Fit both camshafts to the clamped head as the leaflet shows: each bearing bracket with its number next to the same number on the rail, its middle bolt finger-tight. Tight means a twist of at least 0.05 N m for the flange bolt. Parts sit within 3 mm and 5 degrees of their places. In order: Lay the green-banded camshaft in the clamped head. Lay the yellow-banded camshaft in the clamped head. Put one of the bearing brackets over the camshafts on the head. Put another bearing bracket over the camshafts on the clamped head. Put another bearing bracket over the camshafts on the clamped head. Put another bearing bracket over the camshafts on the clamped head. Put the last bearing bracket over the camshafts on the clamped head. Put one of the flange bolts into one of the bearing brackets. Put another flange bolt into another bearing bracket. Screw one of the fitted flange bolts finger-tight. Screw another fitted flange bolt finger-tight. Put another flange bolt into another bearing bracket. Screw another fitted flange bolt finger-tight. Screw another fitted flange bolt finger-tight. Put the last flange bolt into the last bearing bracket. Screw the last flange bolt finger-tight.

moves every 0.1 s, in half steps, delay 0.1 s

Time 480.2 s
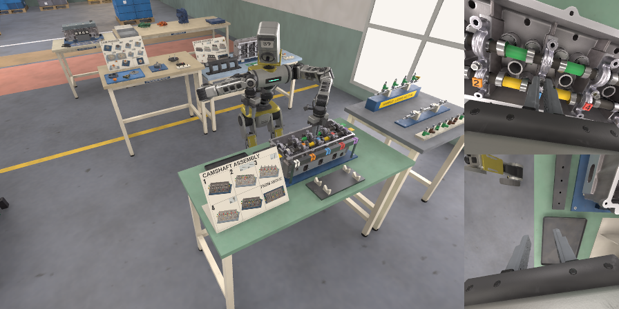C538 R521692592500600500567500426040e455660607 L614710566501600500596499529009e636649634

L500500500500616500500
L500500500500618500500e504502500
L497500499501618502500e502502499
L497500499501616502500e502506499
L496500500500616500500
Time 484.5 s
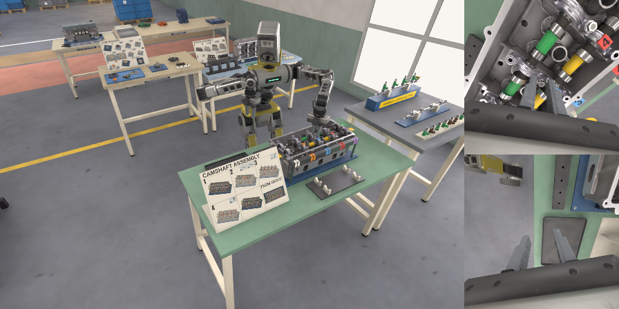C538 R521692592500600500567500426040e455660608 L614710566500600500590500457018e638652634

L500500500500384500500
L500500500500384500500
L502500499500384500500
L500500500500384500500e494486501
L500502500500384500500
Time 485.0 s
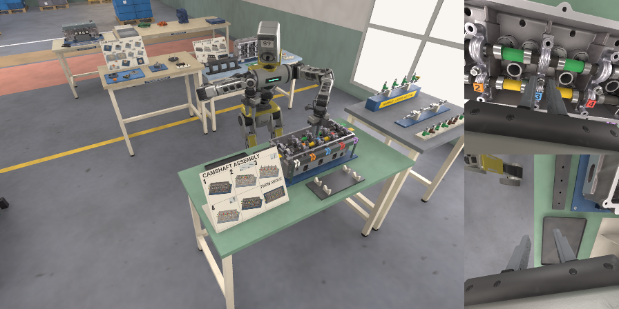C538 R521692592500600500567500426040e455660607 L614710566500600500586500551018e638651634

L500500500500384500500
L500500500500384500500
L500500500500384500500
L500500500500384500500
L500500500500414500500
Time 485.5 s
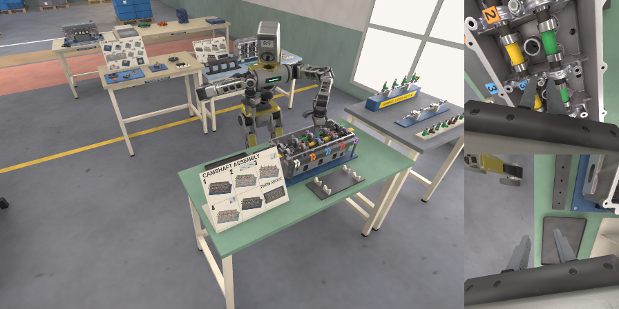C538 R521692592500600500567500426040e455660608 L614710566500600500484500599018e636648634

L500500500500460500500
hold
hold
L500500500500502500482
hold
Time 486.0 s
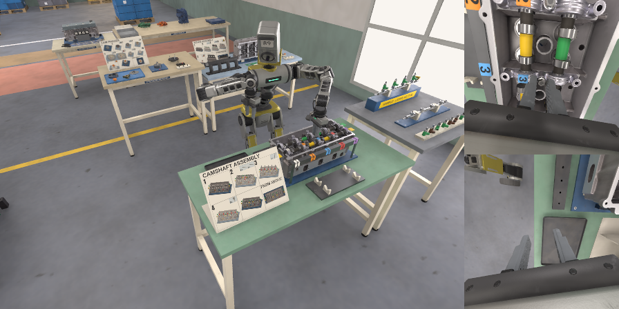C538 R521692592500600500567500426040e455660608 L614710566500600500467500594009e636647634

hold
hold
L499500503500510500500
L499500503500552500500
L501500502502596499500
L501500502502614499500
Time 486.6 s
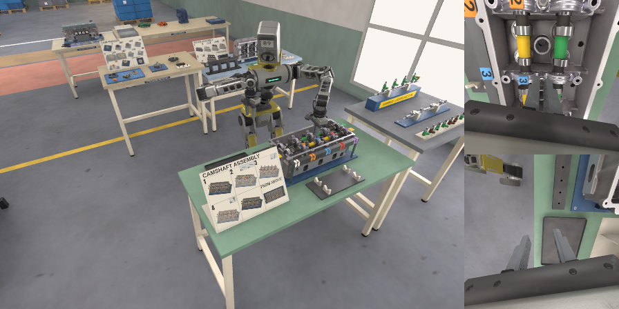C538 R521692592500600500567500426040e455660608 L614710566500600500493500600009e636648634

L501500502500618500500
L501500502500618500500
L501498502502618499500
L501498502502618499500
L502498504500618500500
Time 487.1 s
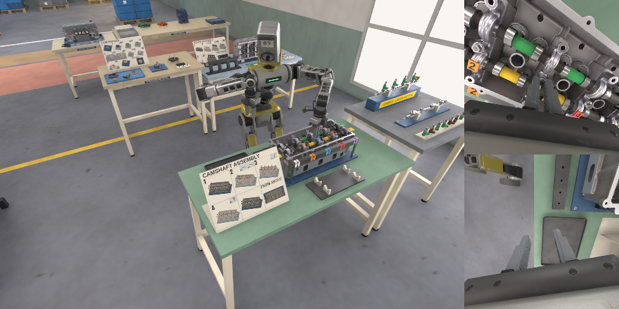C538 R521692592500600500567500426040e455660608 L614711565500600500585500552009e637651634

L502498504500618500500e505500502
L502500504502618499500
L502500504502618499500
L502500506500618500500
L504498505500618500500
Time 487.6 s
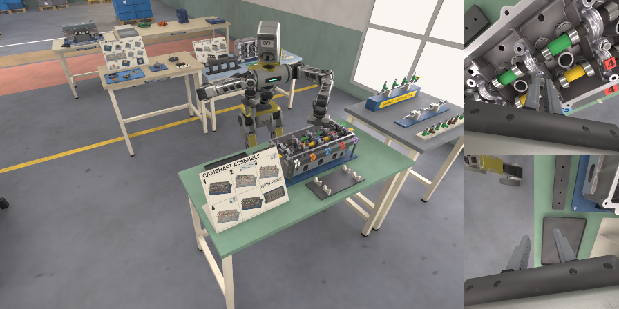C538 R521692592500600500567500426040e455659608 L614711565500600500585500448009e638653634

L504498505501618497500
L504498505501618497500
L504498505501618497500
L504498505502618499500
L504498505502618499500
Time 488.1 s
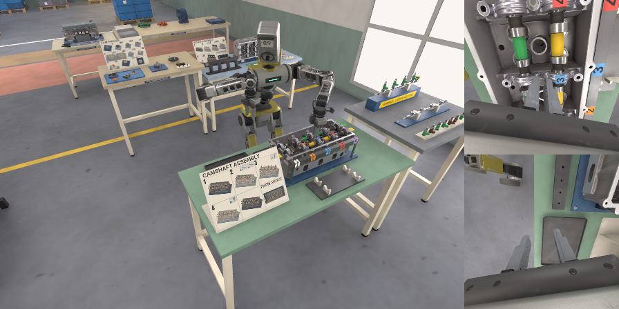C538 R521692592500600500567500426040e455659608 L613711566499600500493499400009e639655634

L504496505499618498500
L503496503499618498500
L503498503502618499500
L503498501502618499500
L503498501499618498500
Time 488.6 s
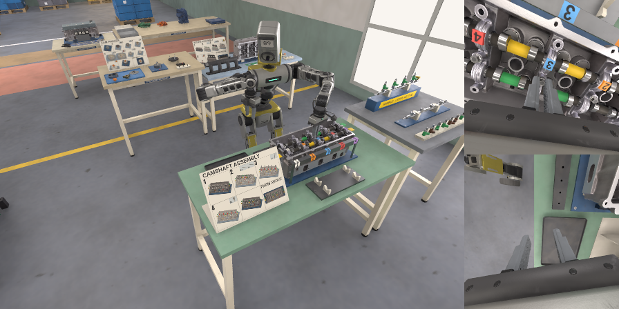C538 R521692592500600500567500426040e455659608 L614711566499600500408499461009e639657634

L502498499499606498500
L502498499500564500500
L500498500500522500500
hold
hold
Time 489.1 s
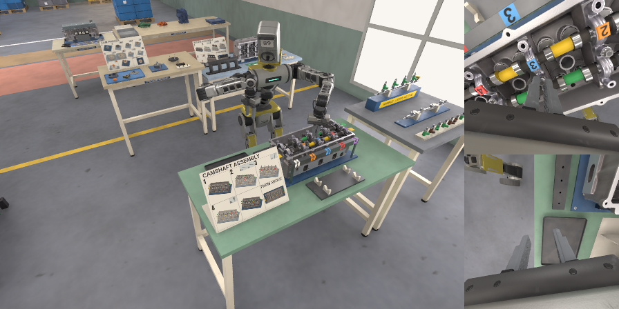C538 R521692592500600500567500426040e455659608 L614711566500600500402500521009e639657634

hold
hold
L500496500
hold
hold
L500496500500500500515
L500496500500500500509
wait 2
L500502500500490500500
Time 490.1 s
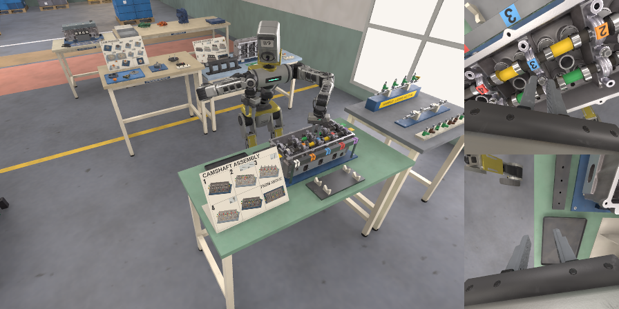C538 R521692592500600500567500426040e455659608 L614710566500600500402500521018e639657634

L500502500500448500500e498490501
L500500500500404500500
L500498500500386500500
L498500501500384500500
L500500500500384500500
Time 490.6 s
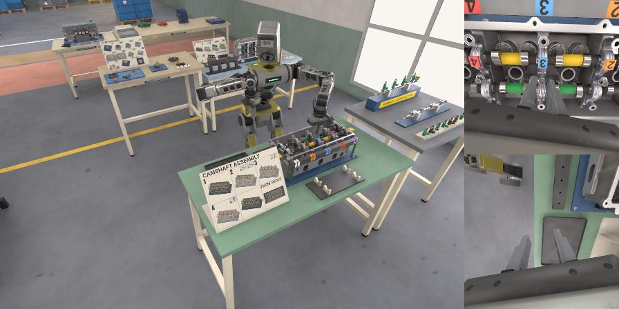C538 R521692592500600500567500426040e455660608 L614710566500600500412500453018e639655634

L499500498500384500500
L499500498500384500500
L500500500500384500500
L503498501500384500500
L503500501500384500500
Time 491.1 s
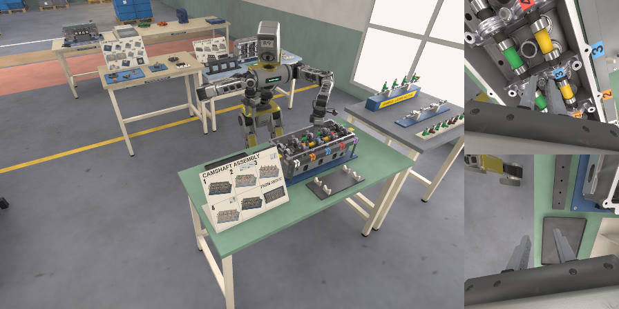C538 R521692592500600500567500426040e455660608 L614710566500600500489500401018e638654634

L500500500500384500500
L499500498500384500500
L499498498500384500500e496486502
L500500500500384500500e496486502
L500500500500384500500
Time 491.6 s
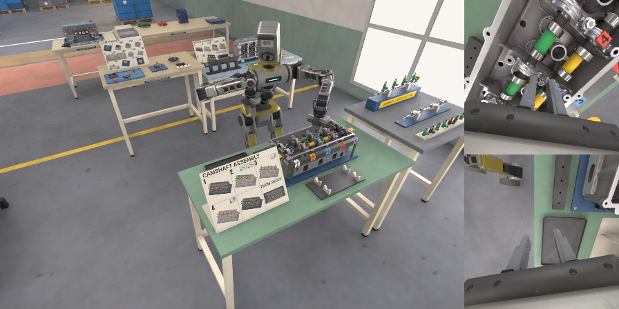C538 R521692592500600500567500426040e455659608 L614710566500600500589500454018e638652634

L500500500500384500500
L500498500499382498500
L498500501500382500500
L500500500500384500500
L500500500500384500500
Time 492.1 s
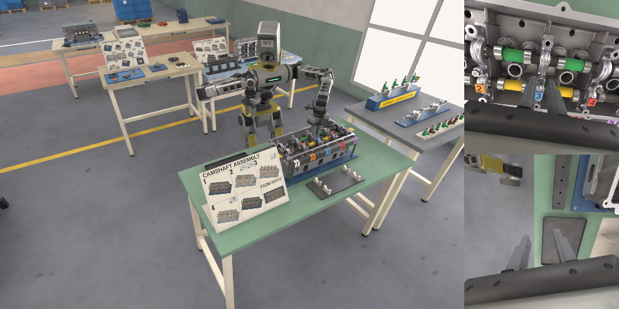C538 R521692592500600500567500426040e455659608 L614710566500600500587500549018e637651634

L500500500500384500500
L500500500500384500500
L500500500500384500500
L500500500500394500500e491486499
L498500501500438500500
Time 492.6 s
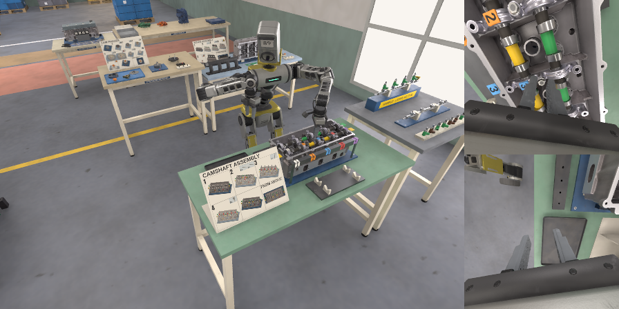C538 R521692592500600500567500426040e455659608 L614710566500600500497500600018e636649634

L500498500500480500500
L500500500
L500500500500500500500
hold
hold
hold
